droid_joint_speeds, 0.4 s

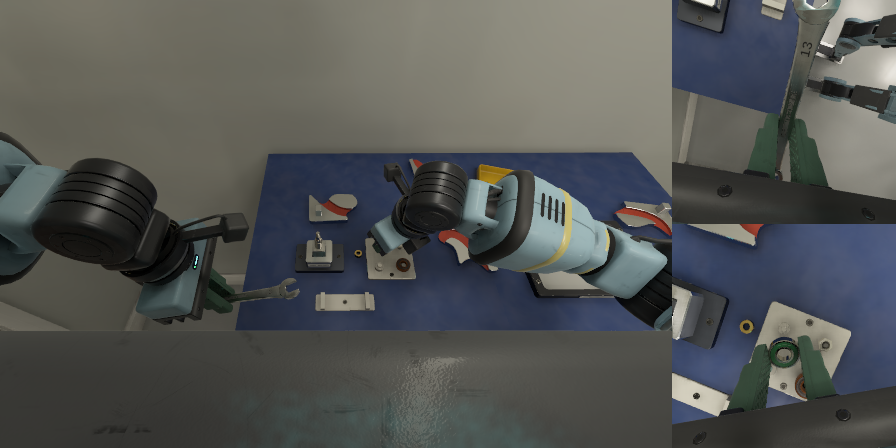R joints 66 34 -70 116 50 -87 38, 429 -97 56, 27 17 -95, 56 -83 1, 27. L joints 104 55 -99 143 83 -73 3, 278 160 143, 1 -21 -98, -100 -7 0, 12. Torso joints 496. Base. Head 0 54. Camera 115 0 551, 59 0 -81, 0 -100 0

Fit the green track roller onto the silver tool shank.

[0.22, -0.09, 0.01, -0.05, 0.33, -0.17, -0.44, 0.81, 0.00, 0.00, 0.00, 0.00, 0.00, 0.00, 0.00, 1.00, 0.000, 0.000, 0.000, 0.000, 0.00, 0.00]
